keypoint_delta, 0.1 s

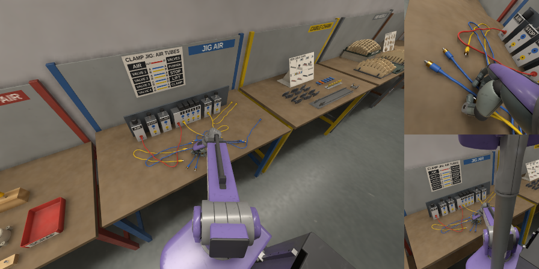R -20 838 577, 10 99 -9, -97 12 23, 6, tips 18 30 104, 18 66 105, 7 36 86, -9 31 79, -19 32 71. Base. Camera 838, 0 73 68, 100 0 0

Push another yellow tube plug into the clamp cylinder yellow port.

R500504499505500499496501501t500500500i500500500m500500500r500500500l501500499 B500500500
